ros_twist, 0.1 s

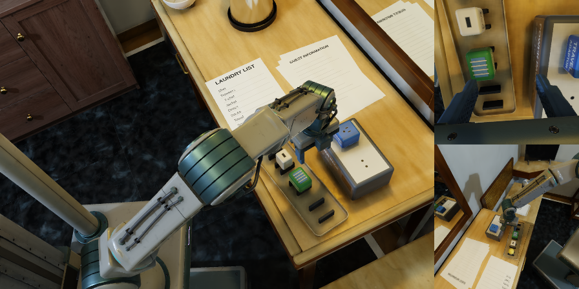R 504 320 154, 1 0 -100, 87 49 1, 69. Camera 431 -236 1152, -15 51 -85, 99 1 -17

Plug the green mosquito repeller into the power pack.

twist: {linear: {x: -0.075, y: -0.055, z: -0.059}, angular: {x: 0.00, y: 0.00, z: 0.00}}
gripper: {position: 0.069}
